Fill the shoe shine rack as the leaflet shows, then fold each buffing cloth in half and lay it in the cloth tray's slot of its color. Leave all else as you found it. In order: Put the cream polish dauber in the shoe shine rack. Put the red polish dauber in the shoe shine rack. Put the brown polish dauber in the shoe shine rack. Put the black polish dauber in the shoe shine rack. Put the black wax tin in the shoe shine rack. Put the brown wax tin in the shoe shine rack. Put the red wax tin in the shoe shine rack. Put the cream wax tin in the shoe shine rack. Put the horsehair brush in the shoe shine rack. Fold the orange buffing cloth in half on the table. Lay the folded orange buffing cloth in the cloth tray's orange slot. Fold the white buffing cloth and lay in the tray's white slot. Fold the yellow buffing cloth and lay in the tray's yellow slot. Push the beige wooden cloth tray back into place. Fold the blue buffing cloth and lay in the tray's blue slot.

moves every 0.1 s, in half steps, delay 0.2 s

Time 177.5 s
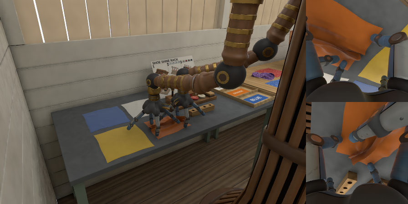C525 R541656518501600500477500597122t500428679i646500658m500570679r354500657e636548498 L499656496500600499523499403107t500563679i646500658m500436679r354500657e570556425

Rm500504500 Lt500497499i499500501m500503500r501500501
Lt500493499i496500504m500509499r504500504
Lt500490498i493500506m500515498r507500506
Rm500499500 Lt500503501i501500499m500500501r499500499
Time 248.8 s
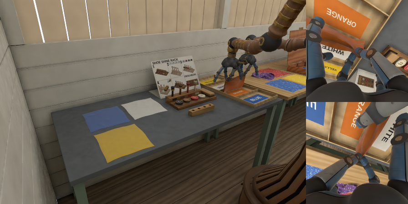C525 R691630656500600500481500598000t500506675i629500671m500525678r385500677e751550570 L648631632500600500523500403000t500506679i616500677m500486679r384500677e659544529

R511510482 L509510483
R510512481 L509510483
R510512481 L509512483
R511514482 L507512484
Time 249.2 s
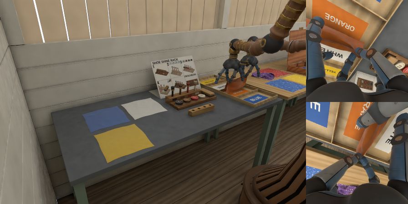C525 R693633652500600500481500598000t500506675i629500671m500525678r385500677e754552567 L651634629500600500523500403000t500506679i616500677m500486679r384500677e660546526

R509514483 L508510486
R507512484 L508510486
R508512486 L509512483
R509512483 L508512482
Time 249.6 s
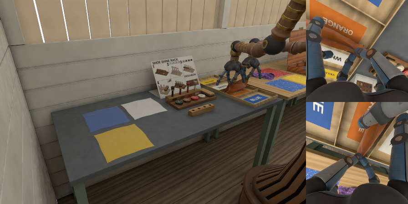C525 R695636648500600500481500598000t500506675i629500671m500525678r385500677e756553564 L652637626500600500523500403000t500506679i616500677m500486679r384500677e661547524

R509512483 L509512483
R509514483 L509512483
R511516482 L509512483
R511514482 L507512484
